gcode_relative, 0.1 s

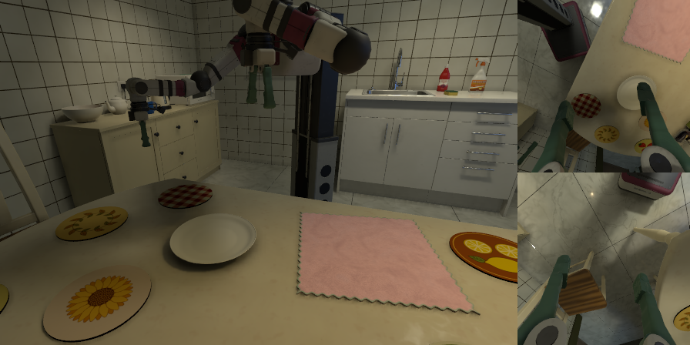R 562 -212 871, 0 0 -100, 0 100 0, 100. L 277 299 1062, 0 0 -100, 0 100 0, 100. Camera 572 964 1149, -37 -85 -37, -92 40 -1

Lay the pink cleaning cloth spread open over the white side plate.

T1 G91 G1 X0.0 Y0.0 Z-0.1
T2 G91 G1 X-0.1 Y0.0 Z0.0
